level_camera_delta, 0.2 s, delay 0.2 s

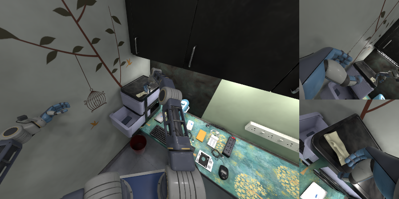R -17 556 763, 13 99 -10, -78 16 60, 28, tips 13 19 104, 18 60 105, 3 60 105, -11 60 103. L -502 426 423, 90 0 44, 44 0 -90, 44, tips 12 -11 104, 18 -68 106, 3 -68 105, -11 -68 102. Camera 999, 0 65 76, 100 0 0

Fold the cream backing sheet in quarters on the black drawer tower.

R502515499498500496501t500500500i500500500m500500500r500500500 L500500500500500500501t500500500i500500500m500500500r500499500
